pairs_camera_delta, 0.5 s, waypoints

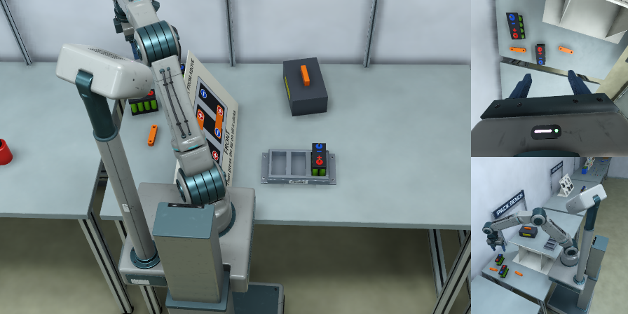R -317 -348 1980, 5 61 79, 26 75 -60, 75. Base. Camera 1660, -5 -62 -79

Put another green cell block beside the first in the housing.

position x=-15 y=+90 z=+181 rotation rx=+0.0 ry=+2.8 rz=+3.6 | base forward=+0 left=+0 turn_left=+0.0
